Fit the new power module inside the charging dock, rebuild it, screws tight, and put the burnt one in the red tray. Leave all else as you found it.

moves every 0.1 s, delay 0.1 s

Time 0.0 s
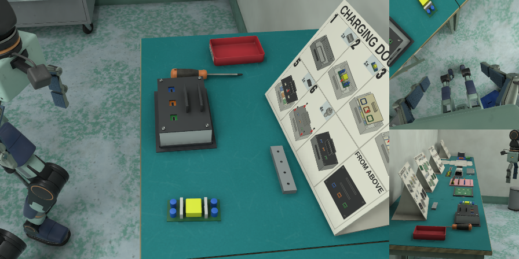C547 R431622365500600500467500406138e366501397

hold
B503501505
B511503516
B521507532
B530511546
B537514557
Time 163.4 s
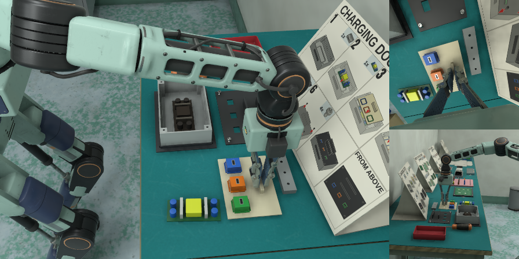C547 R535663372500600500599500511007e450570363

hold
hold
R500501500500500500521
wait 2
R500500500
hold
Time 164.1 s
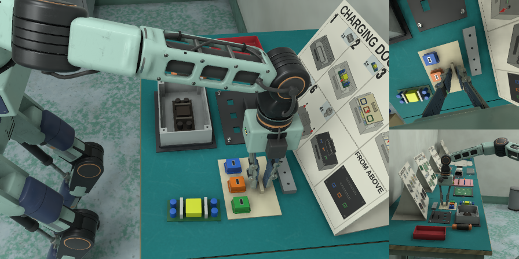C547 R535664372500600500599500511028e450570363

hold
R500492500
R500478501
R494466507500500500520e492480498
R484459518e485471495
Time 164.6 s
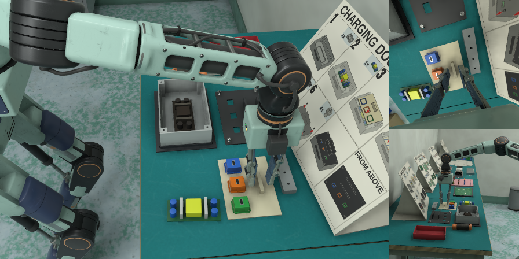C547 R535657373500600500599500511028e448565363

R475466529
R468482539
R464496544
R463502544e487482498
R463504544
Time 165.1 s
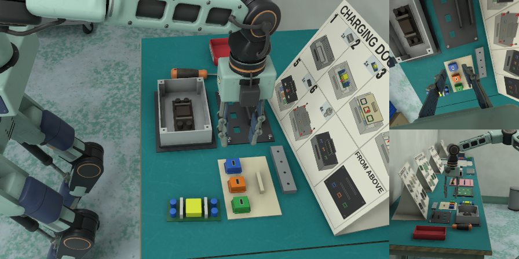C547 R519646392501600499599499511048e439549361

R463505544
R463504545
R463502545e496486508
R467501540e498489508
R475500531e500491508
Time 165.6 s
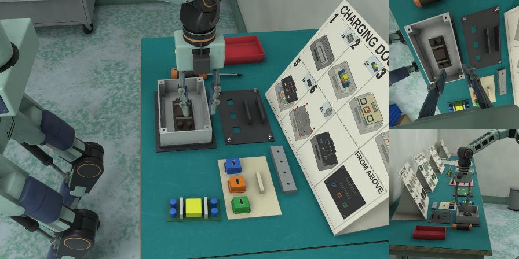C547 R498647416501600499599499511048e436539366

R484500520e501495505
hold
hold
R500500500
hold
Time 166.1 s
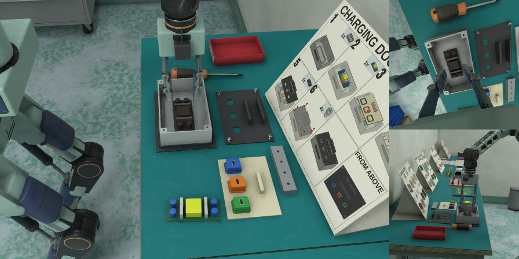C547 R492647423500600500599500511048e436538367

hold
hold
R500509500
R500517500
R500522500
R500523500
